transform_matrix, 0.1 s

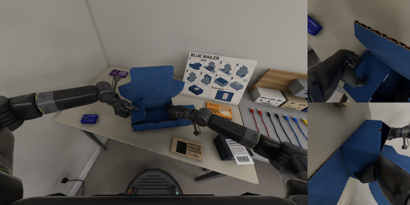R 494 -117 840, 81 10 -58, -14 99 -2, 0, tips 16 37 124, 25 50 125, 4 50 124, -13 49 122, -27 48 109. L 456 123 891, 1 -76 -65, -31 -63 72, 63, tips 15 -8 124, 21 -86 125, 4 -85 125, -13 -86 122, -28 -88 109. Base. Head 0 49. Camera 78 1 1410, 65 0 -76, 0 -100 0
right matrix: -0.571 -0.135 0.810 0.494 -0.094 0.991 0.099 -0.117 -0.816 -0.019 -0.578 0.840; gripper: 0.000; thumb: 0.016 0.037 0.124; index: 0.025 0.050 0.125; middle: 0.004 0.050 0.124; ring: -0.013 0.049 0.122; little: -0.027 0.048 0.109
left matrix: 0.952 -0.307 0.013 0.456 -0.191 -0.626 -0.756 0.123 0.240 0.717 -0.654 0.891; gripper: 0.063; thumb: 0.015 -0.008 0.124; index: 0.021 -0.086 0.125; middle: 0.004 -0.085 0.125; ring: -0.013 -0.086 0.122; little: -0.028 -0.088 0.109
base: 0.000 0.000 0.000
head: -0.002 0.849

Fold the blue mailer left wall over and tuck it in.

right matrix: -0.548 -0.140 0.825 0.494 -0.095 0.990 0.105 -0.118 -0.831 -0.021 -0.556 0.833; thumb: 0.019 0.065 0.112; index: 0.019 0.034 0.118; middle: 0.005 0.045 0.121; ring: -0.012 0.046 0.121; little: -0.026 0.047 0.108
left matrix: 0.953 -0.295 0.070 0.457 -0.184 -0.747 -0.639 0.116 0.241 0.596 -0.766 0.885; gripper: 0.062; thumb: 0.015 -0.008 0.125; index: 0.021 -0.086 0.126; middle: 0.004 -0.085 0.126
head: 0.000 0.848
